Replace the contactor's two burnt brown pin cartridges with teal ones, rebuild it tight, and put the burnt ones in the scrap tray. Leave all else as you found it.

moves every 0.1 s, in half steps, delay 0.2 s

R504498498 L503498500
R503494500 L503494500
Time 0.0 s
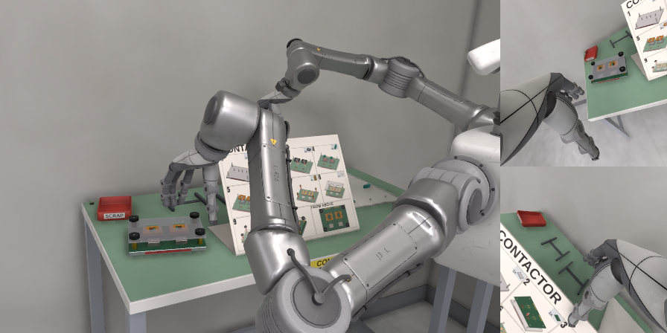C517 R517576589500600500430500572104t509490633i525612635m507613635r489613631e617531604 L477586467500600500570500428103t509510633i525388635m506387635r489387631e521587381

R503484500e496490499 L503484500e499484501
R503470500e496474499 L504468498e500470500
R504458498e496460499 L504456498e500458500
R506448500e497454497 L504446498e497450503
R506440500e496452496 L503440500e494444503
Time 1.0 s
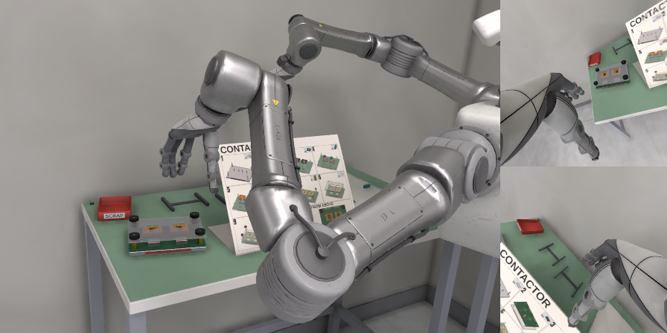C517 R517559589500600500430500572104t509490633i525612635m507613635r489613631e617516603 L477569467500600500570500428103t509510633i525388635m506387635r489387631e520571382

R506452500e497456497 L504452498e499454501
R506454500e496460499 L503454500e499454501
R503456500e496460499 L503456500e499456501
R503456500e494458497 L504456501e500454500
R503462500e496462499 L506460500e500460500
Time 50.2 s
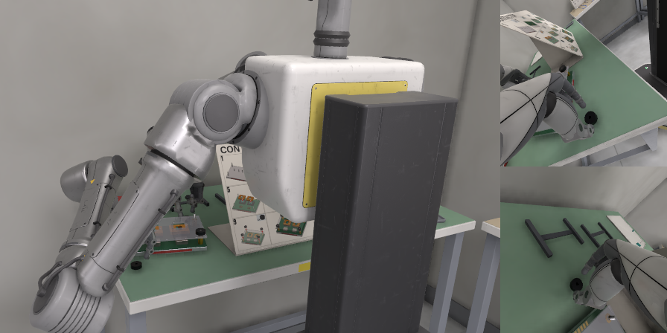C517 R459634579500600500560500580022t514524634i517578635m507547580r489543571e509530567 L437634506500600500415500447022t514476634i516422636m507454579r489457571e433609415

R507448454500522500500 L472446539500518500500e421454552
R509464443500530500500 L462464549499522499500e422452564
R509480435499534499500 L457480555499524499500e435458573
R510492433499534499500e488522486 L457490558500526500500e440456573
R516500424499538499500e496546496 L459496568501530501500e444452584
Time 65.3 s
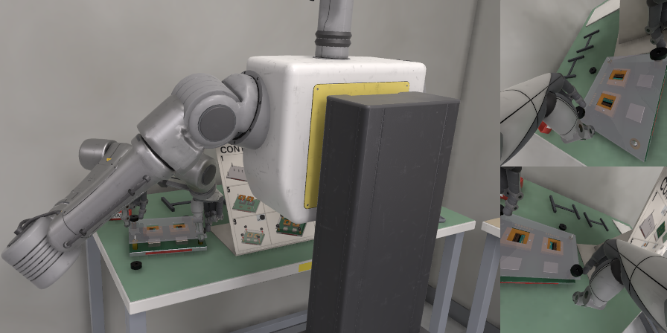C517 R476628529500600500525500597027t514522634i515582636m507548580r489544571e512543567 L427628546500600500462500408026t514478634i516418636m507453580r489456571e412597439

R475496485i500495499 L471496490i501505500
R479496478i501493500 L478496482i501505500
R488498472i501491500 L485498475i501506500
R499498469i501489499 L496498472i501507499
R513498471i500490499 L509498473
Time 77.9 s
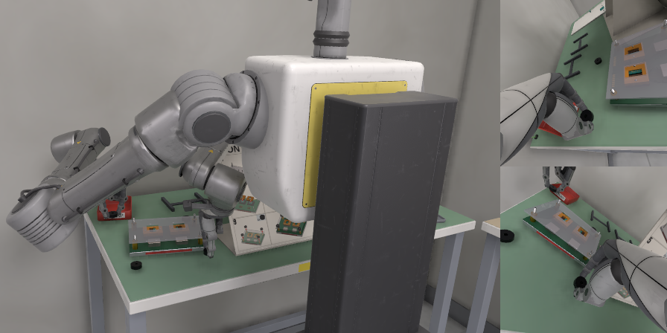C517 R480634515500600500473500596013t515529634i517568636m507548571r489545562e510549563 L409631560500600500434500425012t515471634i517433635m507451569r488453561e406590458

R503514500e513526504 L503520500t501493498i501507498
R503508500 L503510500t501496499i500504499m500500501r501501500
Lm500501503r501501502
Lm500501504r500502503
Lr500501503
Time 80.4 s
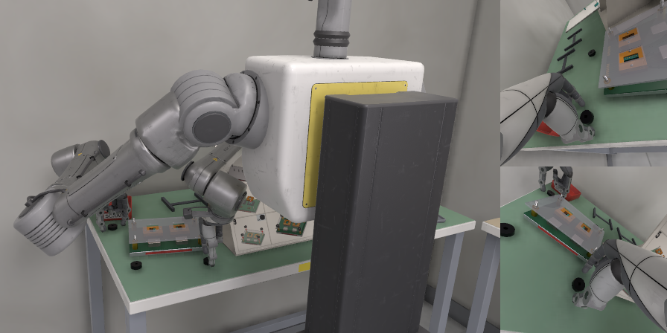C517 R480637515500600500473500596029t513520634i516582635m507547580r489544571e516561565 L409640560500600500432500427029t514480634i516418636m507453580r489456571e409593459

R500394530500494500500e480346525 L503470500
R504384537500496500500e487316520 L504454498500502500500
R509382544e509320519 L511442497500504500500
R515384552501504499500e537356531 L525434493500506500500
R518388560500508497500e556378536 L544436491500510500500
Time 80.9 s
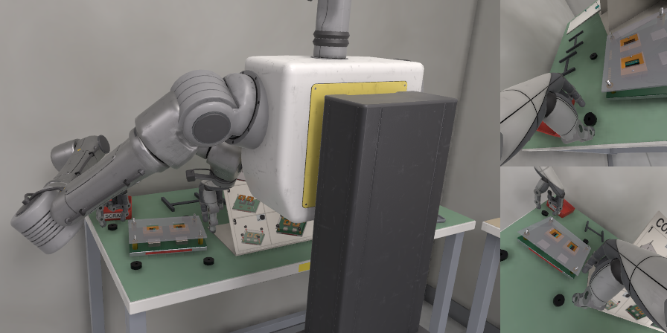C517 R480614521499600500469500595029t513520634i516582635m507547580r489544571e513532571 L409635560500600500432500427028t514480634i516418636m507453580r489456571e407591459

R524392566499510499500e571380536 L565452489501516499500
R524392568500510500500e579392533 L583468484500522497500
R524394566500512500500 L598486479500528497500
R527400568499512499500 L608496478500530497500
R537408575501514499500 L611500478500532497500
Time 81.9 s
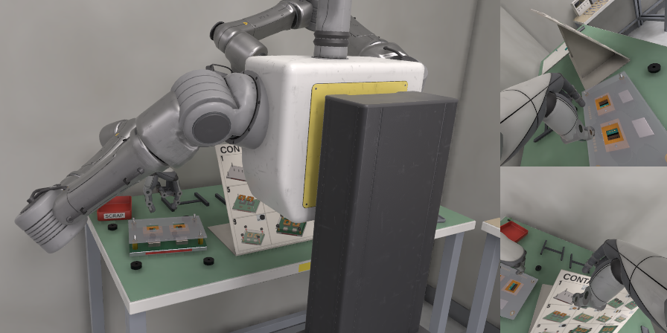C517 R494564556499600500489500599029t513520634i516582635m507547580r489544571e554485588 L449621552502600501409502458028t514480634i516418636m507453580r489456571e409593461

R590494600501526499500 L558512488500516500500
R593498603501528499500 L534514493500508500500
R594498604501528499500e622512501 L515508495
R594498604500528500500e619512493
R594496604503528500500e610514488
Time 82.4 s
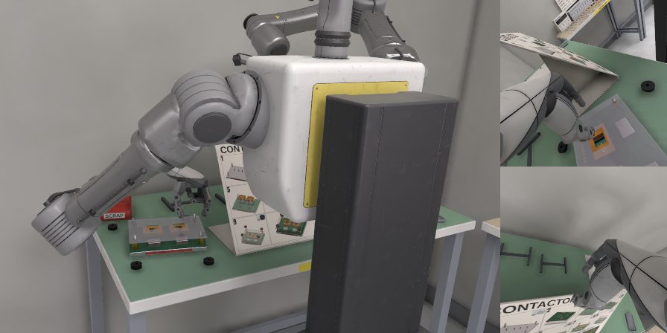C517 R515560582500600500511500599029t513520634i516582635m507547580r489544571e586486594 L467624549502600501403502475028t514480634i516418636m507453580r489456571e413596466

R596500603503528500500e600518484
R597506601501528499500e588520481
R597512601501526499500
R600520598501526499500
R600528593503526500500
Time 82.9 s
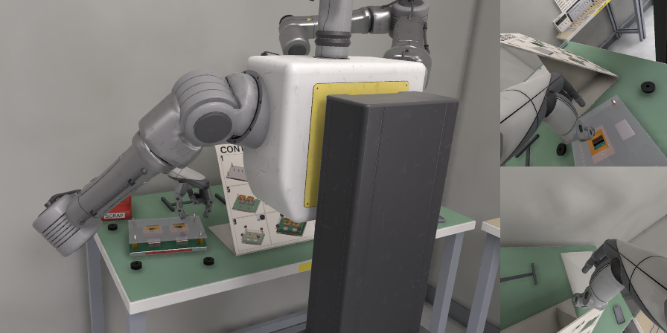C517 R537561607499600499533501595029t513520634i516582635m507547580r489544571e615490590 L468624548503600501403503475028t514480634i516418636m507453580r489456571e414597466

R601538588503524500500
R602546584503522500500
R601554580501520499500
R600562574501520499500
R600570569503518500500
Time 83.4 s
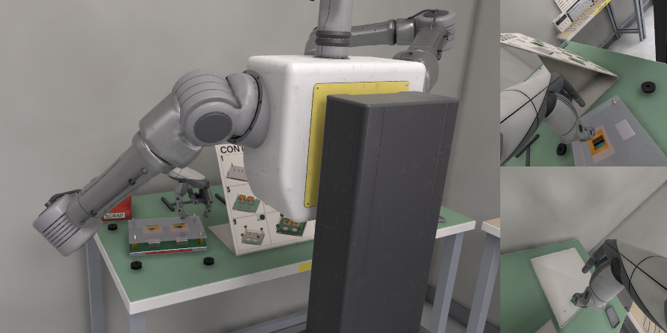C517 R566569634499600499554501584029t513520634i516582635m507547580r489544571e632497585 L468624548503600501403503475028t514480634i516418636m507453580r489456571e413597466

R600576566503516500500
R599578564503516500500
R599576564503516500500
R597576563503516500500
R591578560503516500500
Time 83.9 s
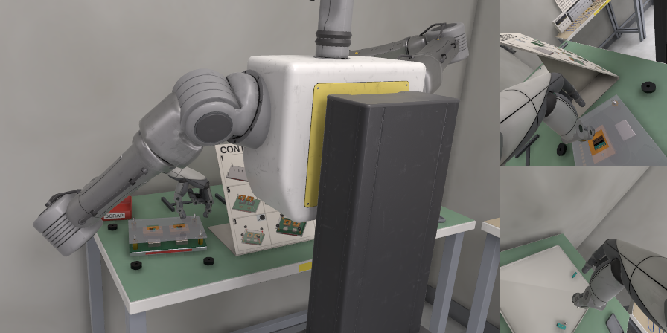C517 R592588652500600499567501574029t513520634i516582635m507547580r489544571e639506583 L468624548502600501403503475028t514480634i516418636m507453580r489456571e413597466

R581582554503514500500e481544523
R564584543503510500500e474542525
R545590531504508498500e470550527
R526586519
R509568508503502500500
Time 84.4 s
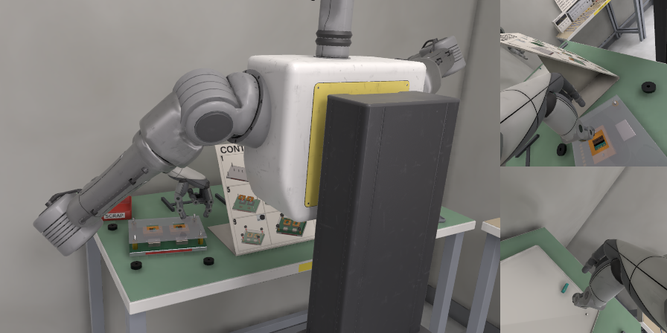C517 R615609667500600498576501565029t513520634i516582635m507547580r489544571e638515586 L468624548502600501403503475028t514480634i516418636m507453580r489456571e414597466

R499544501
hold
hold
R496498496
hold
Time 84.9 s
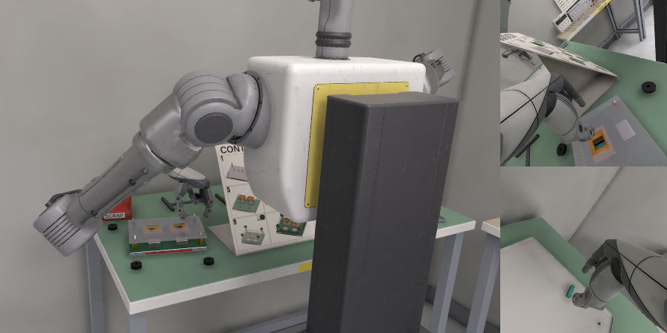C517 R619624670500600499578501563029t513520634i516582635m507547580r489544571e634524590 L468624549502600501403503475028t514480634i516418636m507453580r489456571e413597466

hold
hold
R496496496 L497500497
hold
hold
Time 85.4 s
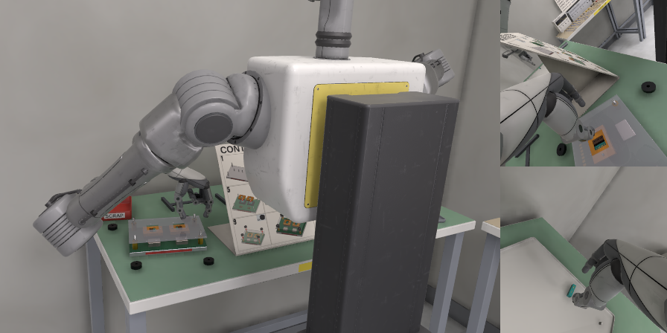C517 R619624670500600500578500563029t513520634i516582635m507547580r489544571e634524590 L468624548502600501403503475028t514480634i516418636m507453580r489456571e413597466

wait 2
Lt499504501i501495501m499500506
Lt498513502i503485502m499497524
Lt496523500i506477500m498473546
Lt496524498i506476498m500446547
Lt497517497i507484497m501445528
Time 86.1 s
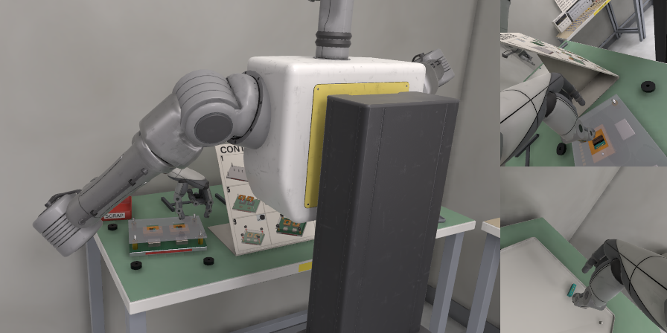C517 R618624670500600500578500563029t513520634i516582635m507547580r489544571e634524590 L468624548502600501403503475036t513485635i517412637m506454589r489456571e413597466

Lm502460508
Li502499500m501481500
hold
hold
Rt499496501i499505501
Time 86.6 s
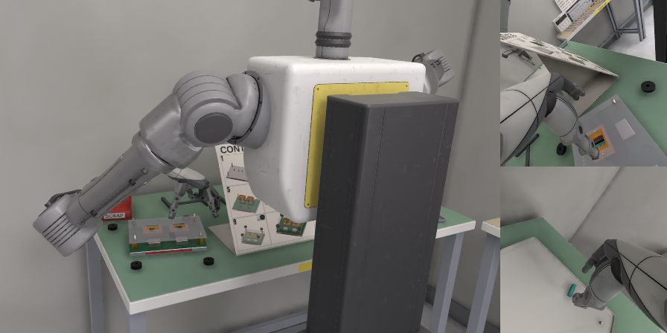C517 R618624670500600500578500563029t513520634i516582635m507547580r489544571e634524590 L468624548502600501403503475103t509510633i525391636m506390635r489456571e413597466

Rt498487502i500515502
Rt496477500i500524500
Rt496476498i500524498
Rt497483497i500515497
hold
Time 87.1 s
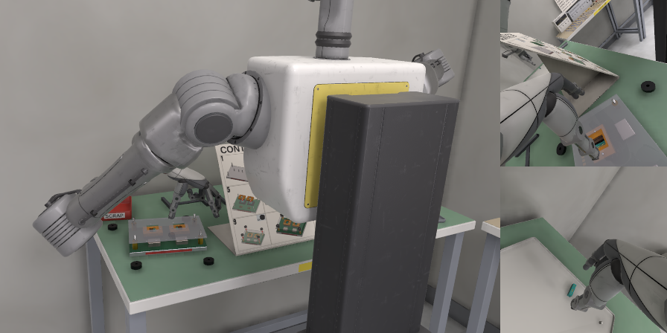C517 R618624670500600500578500563049t511507636i516597637m507547580r489544571e634524590 L468624548502600501403503475103t509510633i525389635m507387635r489456571e413597466

hold
hold
Rt500504501i500498501 L500500497t501495501i500501500m500503500
Rt501508501i500494501 L500502497t501492501i500504500m500506500
Rt501510501i500491501 L500506497t502490501i500507500m500509501
Rt502511500i500490500 L499508499t502490500i501506499m500511500
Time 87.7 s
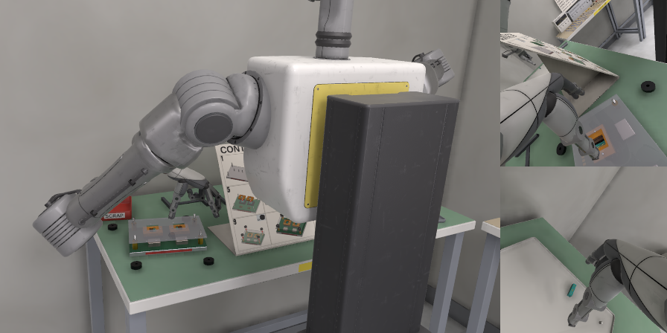C517 R618624670500600500578500563073t509490633i516611635m507547580r489544571e634524590 L468624548502600501403503475103t509510633i525389635m507387635r489456571e413597466

Rt501509500i500490500 L499508499t502490500m500511500
Rt502509497i500491496 L499508499t502490500i500505499m500511500
Rt502509494i500490493 L500510497t502490500i500507500m500511500
Rt502510491i500490490 L500510497t501496500i500510500m500505500
Rt502510490i500491491 L500508497t500497500i500510500m500505500
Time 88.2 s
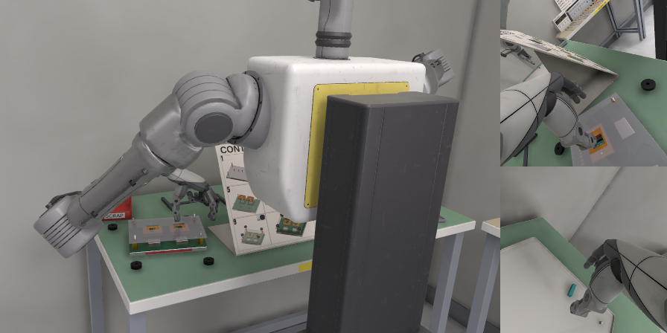C517 R618624670500600500578500563048t511507634i516594635m507547580r489544571e634524590 L468627549502600501403503475074t511493634i526400636m506404635r489456571e414598465

Rt502510494i501491495 L500508497i500499500m500501500
Rt502509497i501496498 L500508497t500494500i500499500m500504500r500500499
Ri500496500 L500508497t500499500i500503500m500502500r500500501
Rt499498502 L500508497t500499500i500502500m500501500r500500501
Rt499496503i501495499m500500499r500500499 L500508497t500495499i500504499m500504499r500500499
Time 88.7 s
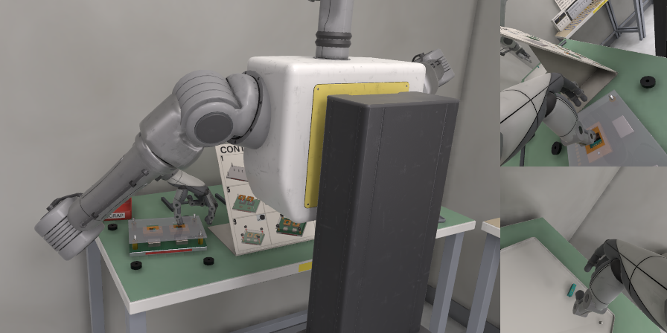C517 R618624670500600500578500563026t515521623i517580624m507547580r489544571e634524590 L468629549502600501403503475061t512487634i526409636m506411635r489456571e415598465

Rt499495500i500498500m500500501r500500501 L500508497t500501500i500501500m500501500r500501500
Rt500501498 L497506497t500498500m500501500r500501500
Rm500500501r500500501 L497504497t500503500i500501500m500498500r500500501
Rt501503499 L500504497
Ri500499500 L500502497
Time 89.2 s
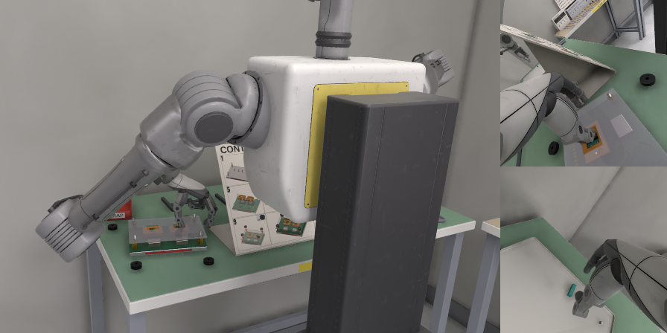C517 R618624670500600500578500563025t515520623i517575624m507547580r489544572e634524590 L468632549503600501403503475054t513484634i526412636m506414635r489457571e415599464

Rt500504499i500496498m500500498r500500498
Rt500501500i500500499m500500499r500500499
Rt500502500i500501500
Rm500500501r500500501 Li500502500m500501500
Li500505500m500504500
